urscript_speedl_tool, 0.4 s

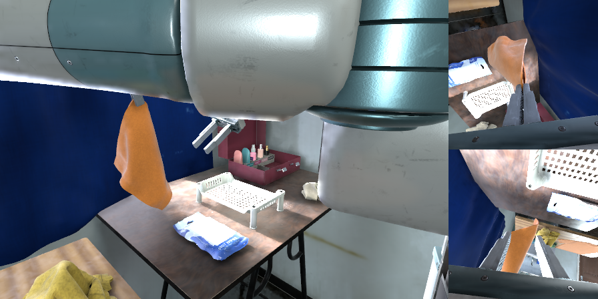R -76 244 907, -63 57 -53, 70 13 -70, 52. L -236 70 748, 3 87 49, -67 -34 66, 3. Base. Camera 461, 0 27 96, 100 -1 0

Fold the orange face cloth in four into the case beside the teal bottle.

speedl(in_tool([-0.001, 0.000, -0.001, 0.00, 0.00, 0.00]), a=5) # right
rq_move(146) # right
speedl(in_tool([0.000, 0.000, 0.000, 0.00, 0.00, 0.00]), a=5) # left
rq_move(255) # left
set_base([0.000, 0.000, 0.000])
